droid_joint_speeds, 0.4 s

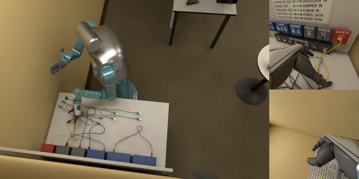R joints 38 2 -45 127 8 -29 136, 372 108 525, -14 81 58, 99 17 0, 17, tips 15 24 125, 15 70 125, 7 43 74. L joints 7 6 -11 124 -43 -96 110, 454 330 137, 69 10 -72, 14 -99 0, 67, tips 16 10 124, 15 -99 126, 6 -44 74. Torso joints 381. Base. Camera 79 958 1781, -11 -36 -92, -92 39 -4

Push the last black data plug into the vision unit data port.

[0.00, 0.00, 0.00, 0.00, 0.00, 0.00, 0.00, 0.82, 0.000, 0.000, 0.000, 0.000, 0.000, 0.000, 0.000, 0.000, 0.000, 0.06, -0.01, -0.29, -0.48, -0.14, 0.07, 0.55, 0.57, -0.002, -0.034, -0.003, 0.000, 0.038, -0.001, 0.000, 0.000, 0.000, -0.001, 0.000, 0.000, 0.000]
